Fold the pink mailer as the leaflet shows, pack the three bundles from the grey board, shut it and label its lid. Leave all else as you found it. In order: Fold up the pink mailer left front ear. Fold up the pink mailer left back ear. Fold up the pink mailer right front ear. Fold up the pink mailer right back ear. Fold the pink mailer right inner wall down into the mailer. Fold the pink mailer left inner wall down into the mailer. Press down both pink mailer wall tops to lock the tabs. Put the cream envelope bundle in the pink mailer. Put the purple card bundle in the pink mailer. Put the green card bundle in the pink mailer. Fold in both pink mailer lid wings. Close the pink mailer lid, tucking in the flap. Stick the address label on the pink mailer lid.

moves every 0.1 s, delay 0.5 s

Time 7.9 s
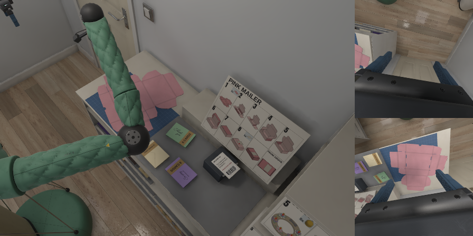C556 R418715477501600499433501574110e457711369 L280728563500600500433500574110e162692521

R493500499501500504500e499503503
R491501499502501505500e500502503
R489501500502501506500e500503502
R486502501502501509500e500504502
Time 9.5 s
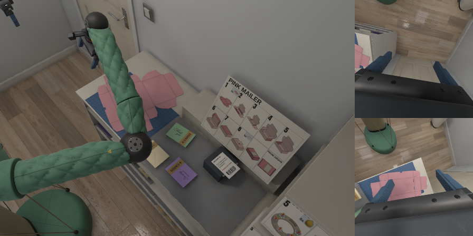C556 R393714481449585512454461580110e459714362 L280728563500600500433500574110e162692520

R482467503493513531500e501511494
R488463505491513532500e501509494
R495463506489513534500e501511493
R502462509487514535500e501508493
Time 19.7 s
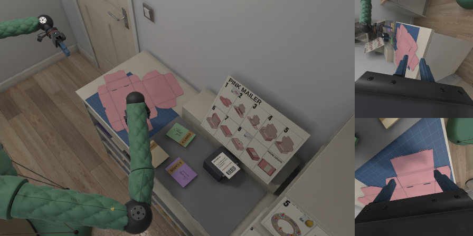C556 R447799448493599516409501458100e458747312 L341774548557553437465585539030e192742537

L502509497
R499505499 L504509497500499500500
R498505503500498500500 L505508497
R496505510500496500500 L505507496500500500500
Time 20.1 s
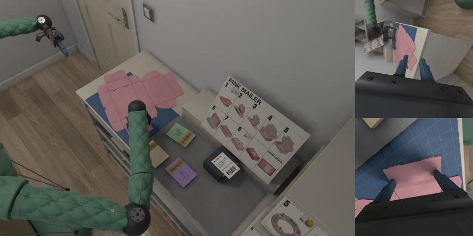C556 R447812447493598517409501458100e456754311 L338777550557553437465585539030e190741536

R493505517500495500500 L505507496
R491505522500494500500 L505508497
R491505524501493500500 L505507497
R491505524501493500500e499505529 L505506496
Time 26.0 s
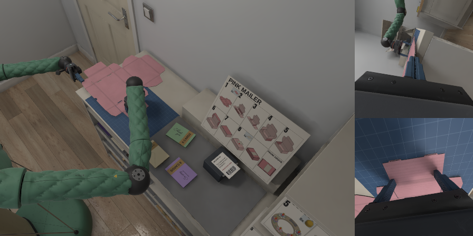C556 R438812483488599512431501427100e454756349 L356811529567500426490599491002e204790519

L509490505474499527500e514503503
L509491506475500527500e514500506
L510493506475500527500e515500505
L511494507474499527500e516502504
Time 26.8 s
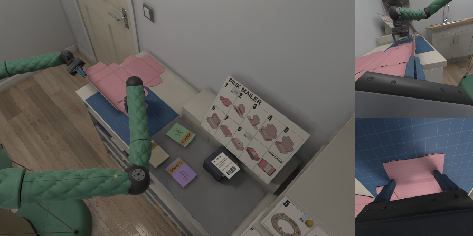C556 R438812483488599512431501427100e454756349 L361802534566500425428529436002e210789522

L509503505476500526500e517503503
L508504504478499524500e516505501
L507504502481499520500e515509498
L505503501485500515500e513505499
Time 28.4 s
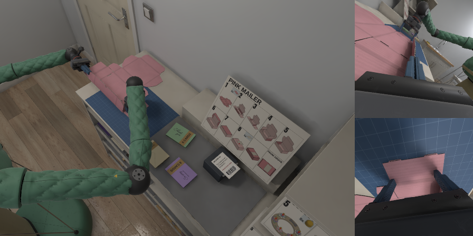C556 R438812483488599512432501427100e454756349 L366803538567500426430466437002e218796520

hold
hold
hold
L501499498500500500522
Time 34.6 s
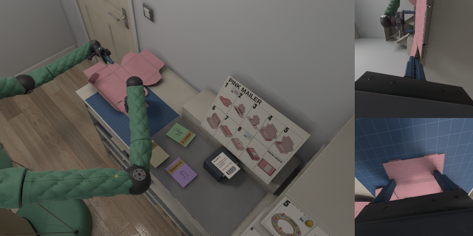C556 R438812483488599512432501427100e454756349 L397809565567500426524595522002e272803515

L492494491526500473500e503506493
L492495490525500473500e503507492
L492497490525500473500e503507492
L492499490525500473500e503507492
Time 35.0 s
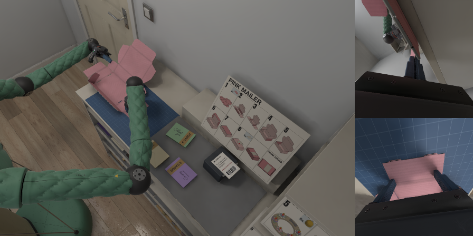C556 R438812483488599512432501427100e454756349 L395805563567500426557564552002e269806513

L492501490526500472500
L491503490526500472500
L492505491524500474500
L493506493522500476500
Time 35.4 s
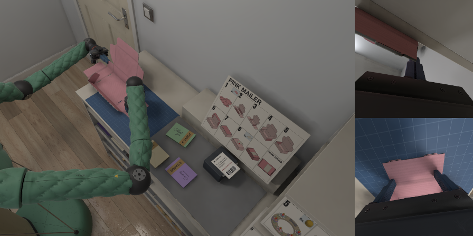C556 R438812483488599512432501427100e454756349 L391803560567500426573514567002e267810508

L495507494520500479500
L497505495516499484500
L498504497512499488500
L499502498
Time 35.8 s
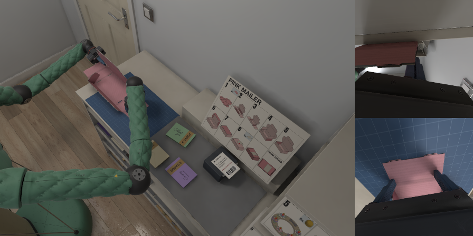C556 R438812483488599512432501427100e454756349 L387804556567500426568459561002e265815503

L501500499500500501500
L503497501490500512500e503492510
L506494504480500522500
L509492506474500528500
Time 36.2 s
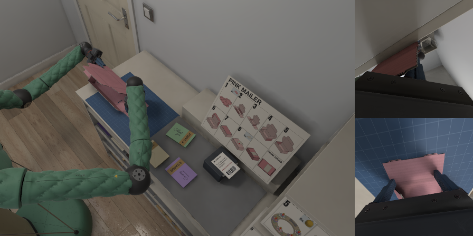C556 R438812483488599512431501427100e454756349 L385806555567500426552429547002e265817500

L510493508472500531500
L511495508471500532500
L510497507474499529500
L508499505479499524500
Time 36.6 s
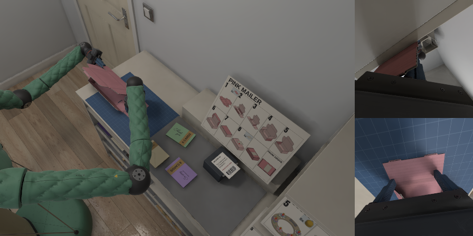C556 R438812483488599512431501427100e454756349 L385806555567500426554432549002e265817501

L506500503485500517500e508489510
L503500500493500509500
L501500498498500503500
hold
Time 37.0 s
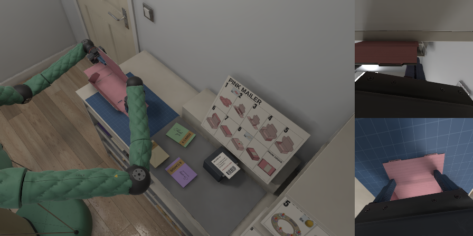C556 R438812483488599512431501427100e454756349 L390803559567500426574493567002e267811507

hold
L500500498500501500522
hold
hold
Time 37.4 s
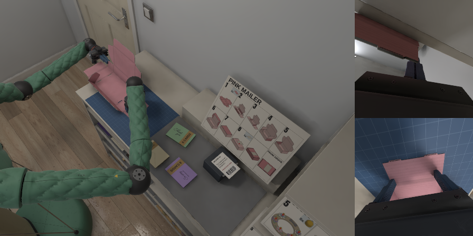C556 R438812483488599512431501427100e454756349 L392803561567500426572521566002e268809509

hold
L498498496502499503500
L495499490508496509500
L491499483514494515500
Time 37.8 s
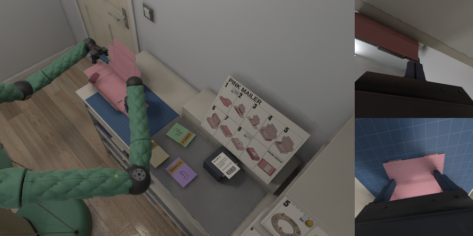C556 R438812483488599512431501427100e454756349 L392803560567500426573521565021e268809509

L491498478517494518500
L495497475516495518500
L501496473516494518500
L508497472517494518500
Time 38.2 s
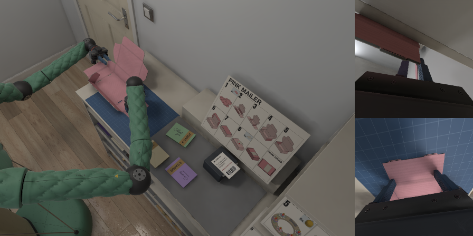C556 R438812483488599512431501427100e454756349 L391804559569508428570522568024e263809510

L514496473517494518500
L519497476514496516500
R498505499 L525499478509498511500
L527502482505500505500
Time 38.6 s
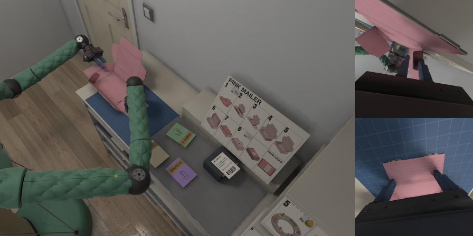C556 R438812483488599512432501427100e454756349 L389803549568543441557520580024e248807514

L525505490
L522506495
L515506499
L508504500500500500500
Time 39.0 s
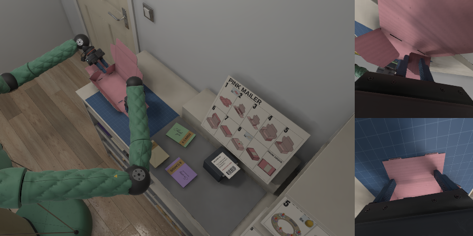C556 R438812483488599512431501427100e454756349 L396803539559569458546514588024e251801519

L502500501
L494495500
L476486500
L461478501502502502500
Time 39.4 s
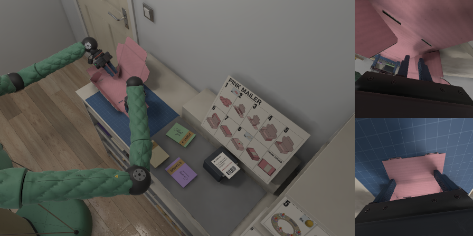C556 R438812483488599512431501427100e454756349 L406806536558570459546514588024e259801518

L460474502509507509500
L469474502517511516500
L479476502521514520500
L487480501522515522500
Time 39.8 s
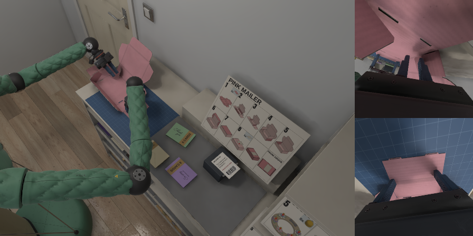C556 R438812483488599512431501427100e454756349 L404805537558570459546514588024e259801518

L489480502523515523500
L490480503522514521500
L493483502517511516500e523462517
L495488501511508511500e515466515
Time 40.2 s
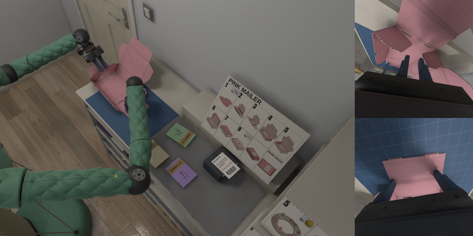C556 R438812483488599512431501427100e454756349 L388794538537588470557505582024e252787530

L497494501505504506500e509480508
Le508496501
hold
L499499499
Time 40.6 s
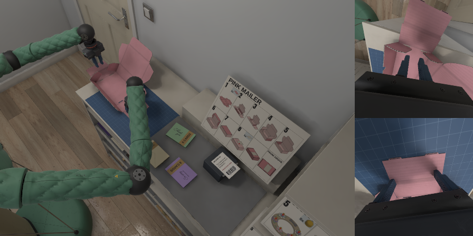C556 R438812483488599512431501427100e454756349 L384787540505600495571500570024e261770538

L499498499500500500540
L500498499500500500540
L500499499500500500540
L500499499500500500540
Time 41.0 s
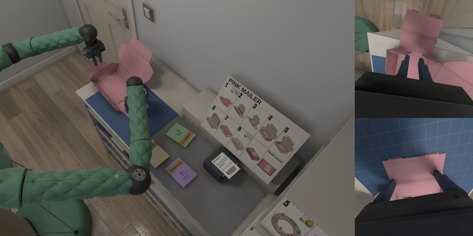C556 R438812483488599512431501427100e454756349 L383785540500600500574500567024e262765541

L500499499500500500540
L500498499500500500520
hold
hold
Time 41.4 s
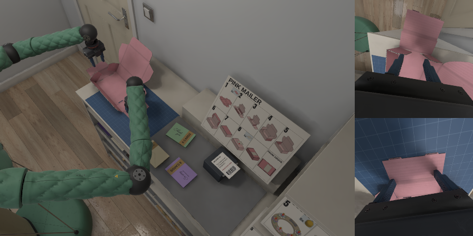C556 R438812483488599512431501427100e454756349 L383785541500600500574500567069e262765541

L502502499501500499500e505498500
L510512501501503499500e507491503
L515519503501504499500e510492502
L510518502501502499500e509501498
L503514499
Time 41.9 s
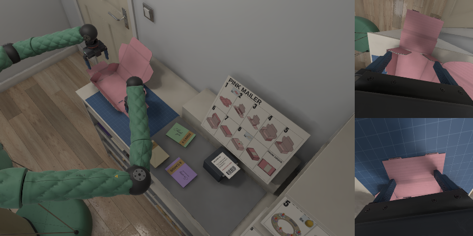C556 R438812483488599512431501427100e454756349 L383785541500600500574501567110e262765541

L500511499
L500507500
L500504500
hold
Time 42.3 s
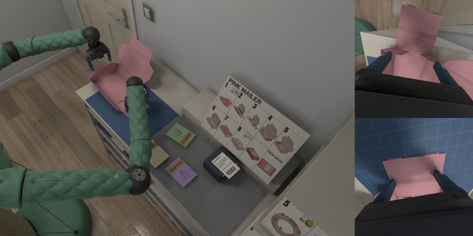C556 R438812483488599512431501427100e454756349 L388791542501600501576499565110e264762541

hold
L499505498501501499474
L498507498
L498507498501500499500
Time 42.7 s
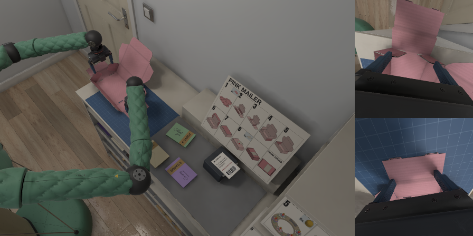C556 R438812483488599512431501427100e454756349 L388795542501600501576498565110e263764541

hold
hold
hold
hold
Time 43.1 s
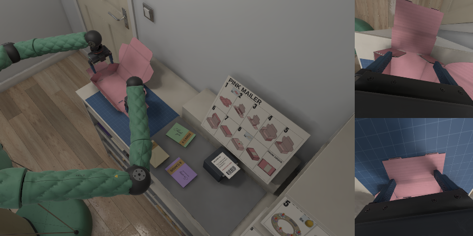C556 R438812483488599512431501427100e454756349 L388795542502600501577498564106e263764541

L498506498501500499475
L498509498
L498509498501500499500
hold
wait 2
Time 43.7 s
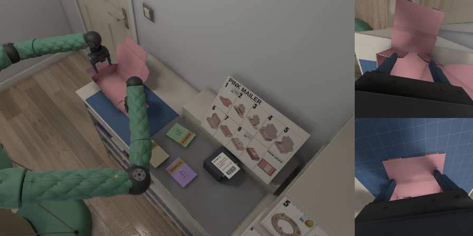C556 R438812483488599512431501427100e454756349 L388796542503600502577497564083e263764541

hold
L498508498500500500479
L497512497
hold
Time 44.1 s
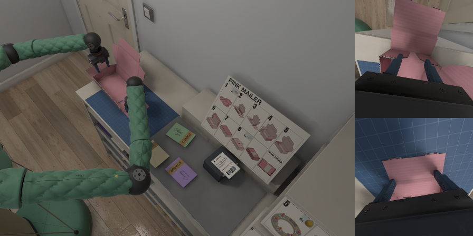C556 R438812483488599512431501427100e454756349 L388797541504600503577495564058e261765541

L499506499
hold
hold
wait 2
R501494493500506501460
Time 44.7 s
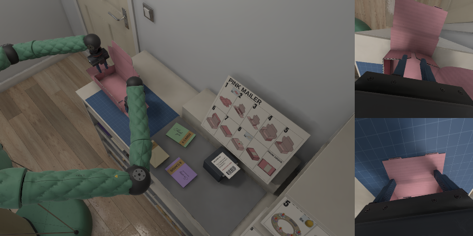C556 R438812483488599512431501427100e454756349 L387799541505600503577494564035e261766540

R502484486500514501460
R498480483499524502460
R491484483497530504460e502500489
R486489483497534505460e501502490
R485492485497534505461
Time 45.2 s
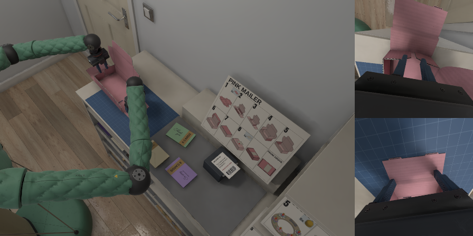C556 R438812482488599512429500430100e454756348 L387799541505600503577494564035e261766540

R484494485496533506500
R483495486496534506500
R482496486496533506500
R479496487496534506500
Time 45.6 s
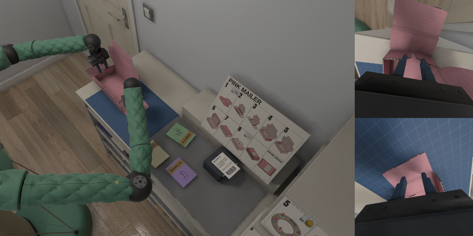C556 R436805476489598514408496460029e456755342 L387799541505600503576494564035e260766540

R477497490496534506500e496510498
R475500495496533506500e495512503
R472500511497532506500e493513520
R474501526497529505500e490515534
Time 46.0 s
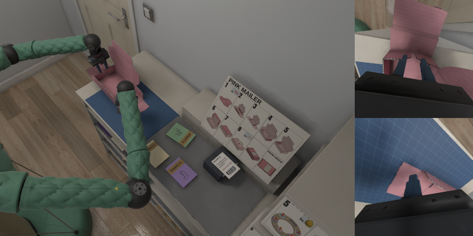C556 R428803468488598515403486518000e455759335 L387799541505600503577494564035e261766540

R494499528497518503500
R516498522499506501500
R522498521
R516500524
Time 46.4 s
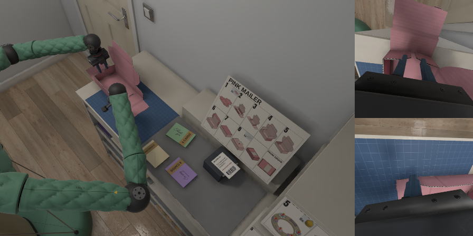C556 R417803467487598516426480564000e453764337 L387799541505600504576494564035e261766540

R506499530
R497498534
R488498529
R482498521e492500528
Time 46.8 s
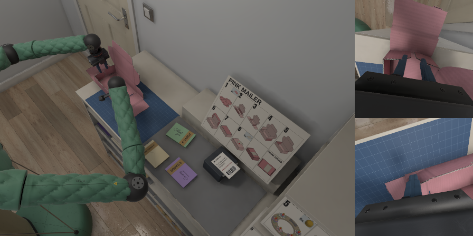C556 R420803479487598515438480576000e451765347 L387799541505600503576494564035e261766540

R477498513
R476498507
R479499502
R484500499
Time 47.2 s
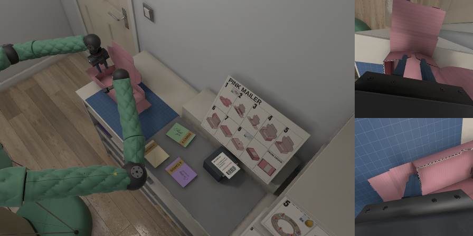C556 R420803492487598515437480575000e448765360 L387799541505600503576494564035e261766540

R491500498
R499498498
R513494500
R526490500
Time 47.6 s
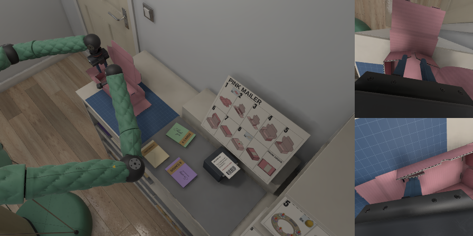C556 R411803497487598515437480575000e447765366 L387799541505600503576494564035e261766540

R531484493
R532480483502500502500
R538484478512500511500e510506456
R547491477523500520500e505522436
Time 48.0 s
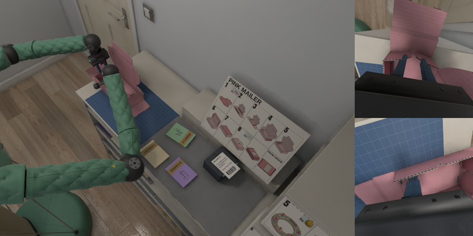C556 R411803497487598516437480575000e446766366 L387800541505600503577494564035e261766540

R554496483526500521500
R557500493522500518500
R555510509514500511500 L498505499500500500500
R546518525506501505500
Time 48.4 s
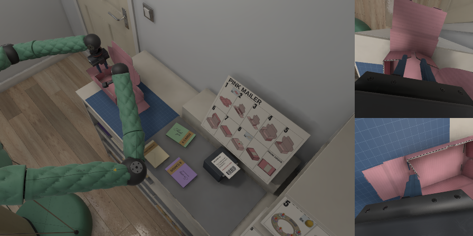C556 R423796493483597519438475574000e449763361 L387800541505600503577494564035e261766540

R515517540
R485512542501500499500
R472505517501500496500e495504516
R472500487501502493500
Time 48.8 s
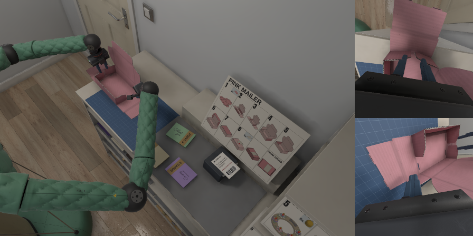C556 R447796487459577549451436559000e449772338 L387799541505600504576494564035e260766540

R472498478502502488500
R469499486502502484500
R466499501502502483500
R466500512502502483500
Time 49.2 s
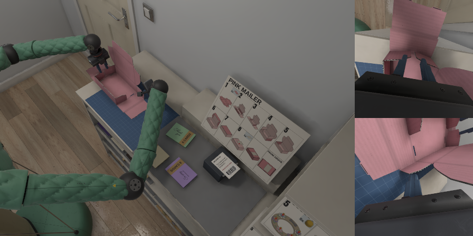C556 R451803502457575551452433557000e445776350 L387800541505600504576494564035e260766540

R472499520502502483500
R480498523502502483500
R489499524502502486500
R495500525501501489500
